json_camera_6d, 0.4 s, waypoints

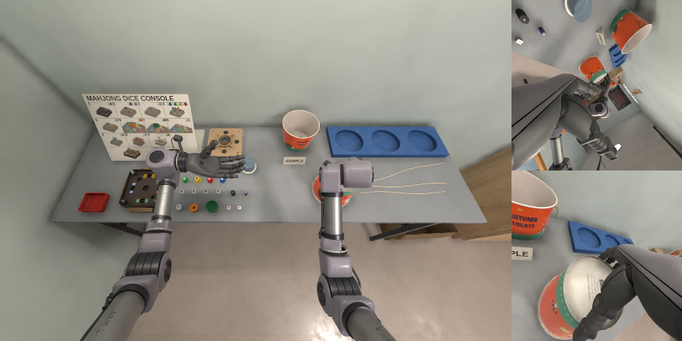R 329 23 731, 0 47 88, 65 -67 36, 96, tips 15 -25 117, 27 115 119, 5 117 119, -17 112 119, -41 107 100. L -82 -56 591, 80 -28 -53, -60 -38 -71, 96, tips 15 12 123, 26 -105 124, 5 -106 125, -16 -106 122, -40 -102 103. Base. Head 0 62. Camera 1596, 0 -47 -88
{"right": {"position": [0.329, 0.023, 0.731], "rotation": [-0.761, -0.573, 0.303, 0.648, -0.673, 0.357], "gripper": 0.096, "thumb": [0.015, -0.025, 0.117], "index": [0.027, 0.115, 0.119], "middle": [0.005, 0.117, 0.119], "ring": [-0.017, 0.112, 0.119], "little": [-0.041, 0.107, 0.100]}, "left": {"position": [-0.082, -0.056, 0.591], "rotation": [-0.002, -0.882, 0.472, -0.601, -0.376, -0.705], "gripper": 0.096, "thumb": [0.015, 0.012, 0.123], "index": [0.026, -0.105, 0.124], "middle": [0.005, -0.106, 0.125], "ring": [-0.016, -0.106, 0.122], "little": [-0.040, -0.102, 0.103]}, "base": [0.000, 0.000, 0.000], "head": [0.001, 1.083]}

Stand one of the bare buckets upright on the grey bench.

{"right": {"position": [0.329, 0.022, 0.729], "rotation": [-0.761, -0.573, 0.303, 0.648, -0.673, 0.356], "gripper": 0.096, "thumb": [0.015, -0.016, 0.121], "index": [0.027, 0.108, 0.122], "middle": [0.005, 0.113, 0.121], "ring": [-0.017, 0.110, 0.119], "little": [-0.041, 0.105, 0.101]}, "left": {"position": [-0.082, -0.055, 0.592], "rotation": [-0.002, -0.882, 0.472, -0.601, -0.376, -0.705], "gripper": 0.093, "thumb": [0.015, 0.006, 0.124], "index": [0.025, -0.098, 0.125], "middle": [0.005, -0.099, 0.125], "ring": [-0.015, -0.099, 0.122], "little": [-0.039, -0.097, 0.106]}, "base": [0.000, 0.000, 0.000], "head": [0.002, 1.083]}
